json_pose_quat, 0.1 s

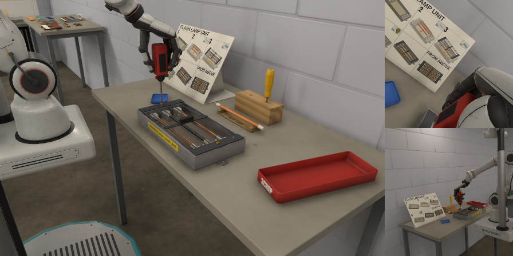R 466 50 194, 3 -1 -100, 99 11 3, 36, tips 22 39 176, 30 96 178, 6 96 178, -18 91 173, -39 93 155. Base. Camera 78 -965 506, 41 79 -46, 89 -46 0
{"arm": {"position": [0.466, 0.050, 0.194], "rotation": [0.017, 0.666, 0.746, 0.006], "gripper": 0.036, "thumb": [0.022, 0.039, 0.176], "index": [0.030, 0.096, 0.178], "middle": [0.006, 0.096, 0.178], "ring": [-0.018, 0.091, 0.173], "little": [-0.039, 0.093, 0.155]}, "base": [0.000, 0.000, 0.000]}

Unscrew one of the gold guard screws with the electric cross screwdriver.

{"arm": {"position": [0.467, 0.038, 0.209], "rotation": [0.018, 0.666, 0.746, 0.006], "gripper": 0.021, "thumb": [0.025, 0.071, 0.166], "index": [0.029, 0.075, 0.172], "middle": [0.006, 0.084, 0.174]}}
